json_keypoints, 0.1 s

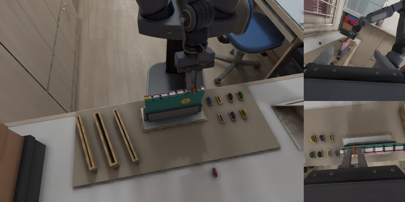R 522 -10 184, 32 7 -95, 21 -98 0, 16. L 294 341 338, 48 -88 -7, -83 -47 31, 110. Camera 887 -114 684, -52 -5 -85, -3 100 -4
{"right": {"points": [484.3, -18.2, 297.1, 518.5, 7.6, 183.6, 526.0, -27.3, 183.5]}, "left": {"points": [237.0, 446.1, 346.8, 240.3, 310.1, 358.5, 347.7, 371.5, 318.5]}}

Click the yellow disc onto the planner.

{"right": {"points": [484.0, -16.2, 314.2, 518.6, 9.6, 200.8, 526.1, -25.3, 200.8]}, "left": {"points": [236.9, 446.0, 346.9, 240.2, 310.0, 358.4, 347.6, 371.4, 318.6]}}
